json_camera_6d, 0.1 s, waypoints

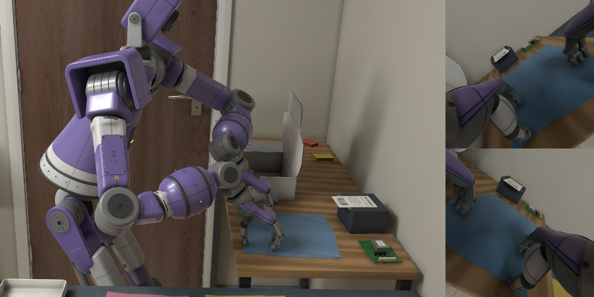R 97 251 1508, -5 94 33, 100 5 1, 52, tips 15 13 124, 21 80 126, 4 80 125, -12 81 122. L 97 191 1675, -5 94 33, -100 -5 -2, 52, tips 15 -14 125, 21 -80 125, 4 -80 125, -12 -81 122. Base. Camera 748, 6 -94 -33
{"right": {"position": [0.097, 0.251, 1.508], "rotation": [0.003, -0.333, 0.943, 0.999, 0.051, 0.014], "gripper": 0.052, "thumb": [0.015, 0.013, 0.124], "index": [0.021, 0.080, 0.126], "middle": [0.004, 0.080, 0.125], "ring": [-0.012, 0.081, 0.122]}, "left": {"position": [0.097, 0.191, 1.675], "rotation": [-0.003, 0.332, -0.943, -0.999, -0.051, -0.015], "gripper": 0.052, "thumb": [0.015, -0.014, 0.125], "index": [0.021, -0.080, 0.125], "middle": [0.004, -0.080, 0.125], "ring": [-0.012, -0.081, 0.122]}, "base": [0.000, 0.000, 0.000]}

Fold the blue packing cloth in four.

{"right": {"position": [0.097, 0.254, 1.509], "rotation": [0.003, -0.333, 0.943, 0.999, 0.050, 0.014], "gripper": 0.042, "thumb": [0.015, 0.018, 0.124], "index": [0.021, 0.075, 0.126], "middle": [0.004, 0.075, 0.125], "ring": [-0.012, 0.076, 0.122]}, "left": {"position": [0.097, 0.195, 1.676], "rotation": [-0.004, 0.333, -0.943, -0.999, -0.050, -0.014], "gripper": 0.042, "thumb": [0.015, -0.018, 0.125], "index": [0.021, -0.075, 0.125], "middle": [0.004, -0.075, 0.125], "ring": [-0.012, -0.076, 0.122]}, "base": [0.000, 0.000, 0.000]}
